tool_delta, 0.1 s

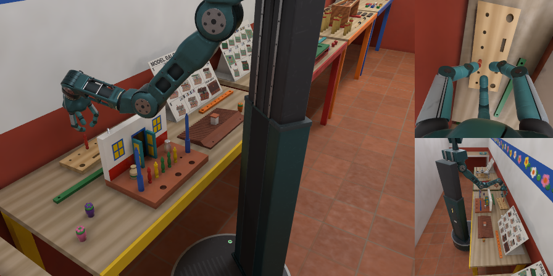R -464 642 1133, 6 97 23, 67 13 -73, 24, tips 0 -20 152, 18 10 152, -18 10 153. Base. Camera 774, 0 53 85, 100 0 0

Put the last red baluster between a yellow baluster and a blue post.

R486493524500501492499t500500501i500500501m500500500 B500500500
